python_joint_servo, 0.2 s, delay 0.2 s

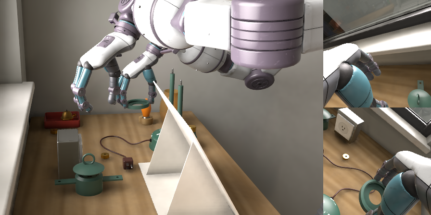R joints 28 44 -6 116 43 -82 10, 627 -356 141, -5 -2 -100, 97 22 -5, 74, tips 22 11 154, 34 105 155, 8 106 154. L joints 101 30 -88 101 50 -102 107, 749 75 272, 0 0 -100, -76 -65 0, 61, tips 21 -17 153, 33 -99 155, 9 -99 154. Torso joints 525. Base. Camera 724 1145 598, -11 -95 -30, -99 11 3
right.servo_j([0.487, 0.760, -0.104, 2.017, 0.757, -1.428, 0.178])
right.gripper.move(0.074)
right.move_thumb(0.022, 0.011, 0.154)
right.move_index(0.034, 0.105, 0.155)
right.move_middle(0.008, 0.106, 0.154)
left.servo_j([1.762, 0.527, -1.543, 1.762, 0.880, -1.786, 1.870])
left.gripper.move(0.061)
left.move_thumb(0.021, -0.017, 0.153)
left.move_index(0.033, -0.099, 0.155)
left.move_middle(0.009, -0.099, 0.154)
torso.move(0.525)
base.move(0.000, 0.000, 0.000)

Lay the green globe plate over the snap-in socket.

right.servo_j([0.343, 0.743, -0.071, 2.270, 0.674, -1.470, 0.313])
right.gripper.move(0.059)
right.move_thumb(0.023, 0.040, 0.150)
right.move_index(0.033, 0.091, 0.154)
right.move_middle(0.008, 0.091, 0.152)
left.gripper.move(0.062)
left.move_index(0.033, -0.099, 0.154)
